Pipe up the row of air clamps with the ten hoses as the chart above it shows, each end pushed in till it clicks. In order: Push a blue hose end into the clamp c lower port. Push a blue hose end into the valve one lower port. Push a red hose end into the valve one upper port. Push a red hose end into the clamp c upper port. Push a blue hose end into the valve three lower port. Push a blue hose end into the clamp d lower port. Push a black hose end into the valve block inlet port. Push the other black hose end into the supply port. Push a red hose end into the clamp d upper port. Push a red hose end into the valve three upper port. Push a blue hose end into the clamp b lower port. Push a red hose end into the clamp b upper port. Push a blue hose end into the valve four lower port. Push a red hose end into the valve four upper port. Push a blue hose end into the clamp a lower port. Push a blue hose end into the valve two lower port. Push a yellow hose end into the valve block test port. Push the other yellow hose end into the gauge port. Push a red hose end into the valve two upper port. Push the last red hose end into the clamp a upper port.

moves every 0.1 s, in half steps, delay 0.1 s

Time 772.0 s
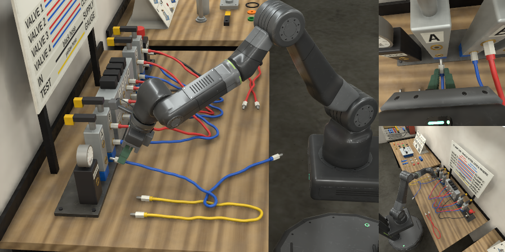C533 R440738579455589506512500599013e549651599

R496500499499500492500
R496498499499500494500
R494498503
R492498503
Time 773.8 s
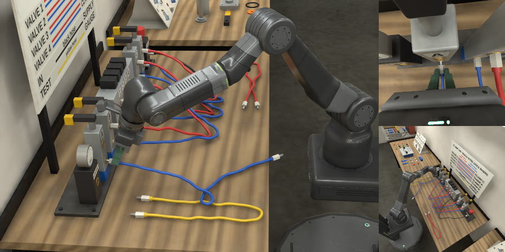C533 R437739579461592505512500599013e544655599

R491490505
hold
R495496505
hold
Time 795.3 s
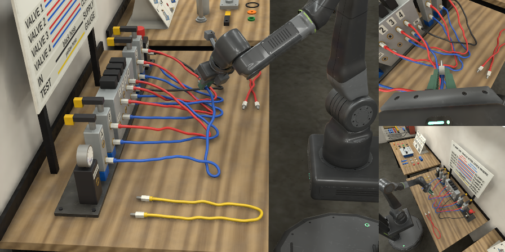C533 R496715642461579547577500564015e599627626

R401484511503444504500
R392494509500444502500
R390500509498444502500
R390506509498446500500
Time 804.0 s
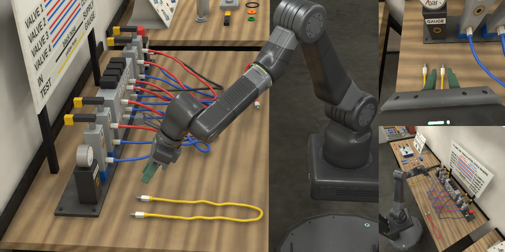C533 R459736556451587503506500600026e562646592

R502508500500502502506
R504522499500508502500
R504540499500512502500
R502550502501516504500
R500556502501514504500
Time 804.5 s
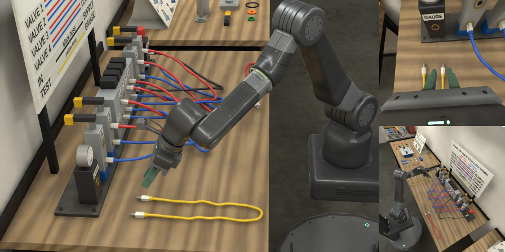C533 R459742555450586506512500599032e559649589

R500552502500510502500
R502542502
R504528501
R504512501
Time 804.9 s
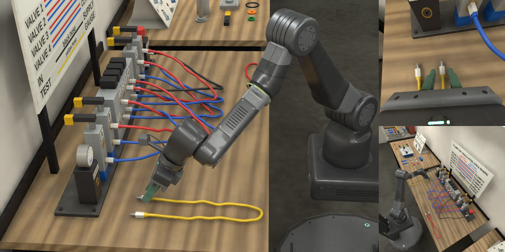C533 R459752555450586510518499598032e556652586

R502502502
hold
R502498502498500500468
hold
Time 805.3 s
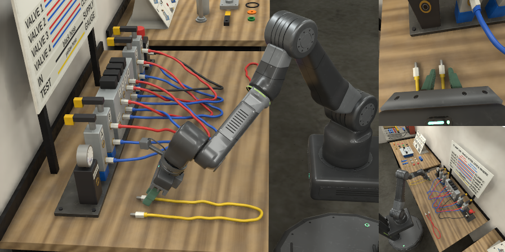C533 R459754555450586510518500598032e555652586

hold
hold
hold
hold
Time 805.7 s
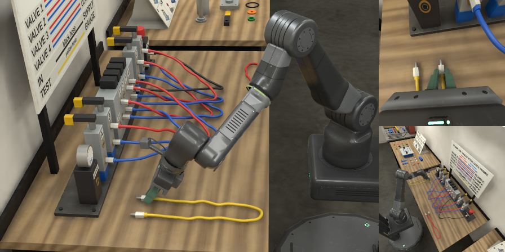C533 R459754555450586509518500598015e555652586

R500496502
R502486502
R502474502
R504458501
R504450499
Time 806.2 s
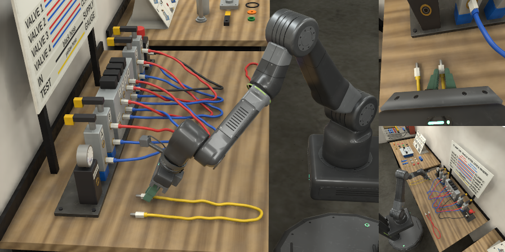C533 R459751555450586509518500598015e556651587

R504456499
R504470501
R503486504
hold
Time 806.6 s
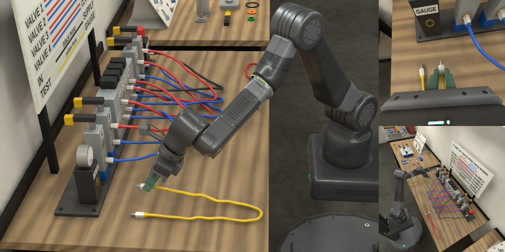C533 R460743555450586509518500598015e560648589

hold
hold
R501488510500506502500
R503478520500510502500
R505462534501516504500
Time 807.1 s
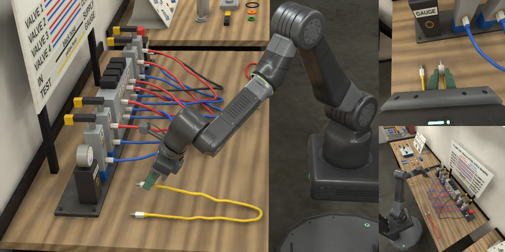C533 R459742556449586510520500598015e560648589

R506450548503524506500
R510436561503530506500
R514428573503530506500
R517428582503526506500
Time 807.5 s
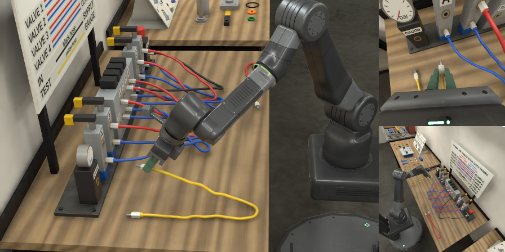C533 R460730567449583521538500592015e565642596

R518432590505522505500
R523444596505514505500
R528460599503506506500
R528472601503498504500
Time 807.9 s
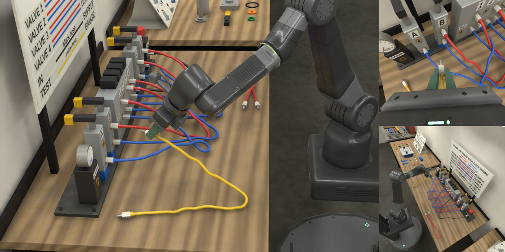C533 R464717587449581529550500587015e574636606

R526482603503494504500
R512484603503488504500
R491482600500480502500
R457486585500468500500
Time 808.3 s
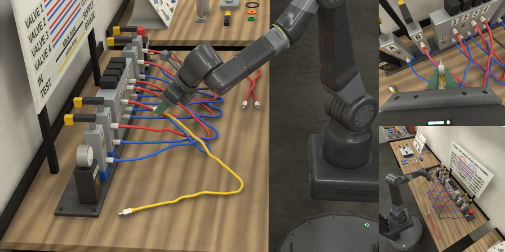C533 R468714606445579528545500589015e580632615

R430498566500460500500
R427530544499460496500
R443562528499468492500
R472584514499482490500
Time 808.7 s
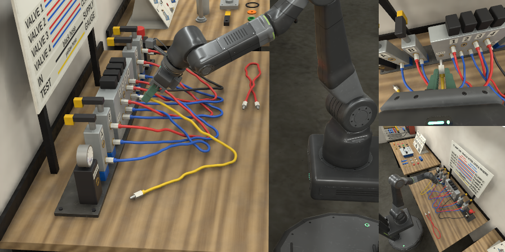C533 R454717621441580510518500598015e571634621

R493592507500492488500
R493580507500498488500
R479558507499500492500
R475534505
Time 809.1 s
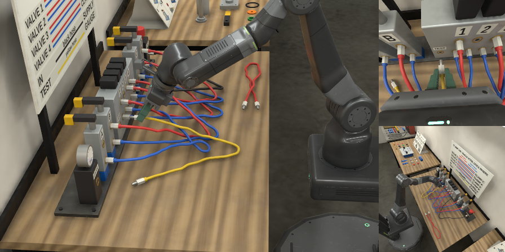C533 R450735623448585507512499599015e559640620

R480514505
R488502504
R496500501
R498498500
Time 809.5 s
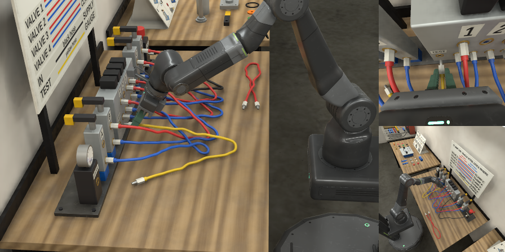C533 R446738624448585507512500599015e556642619

hold
hold
hold
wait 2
R502496500499500496500
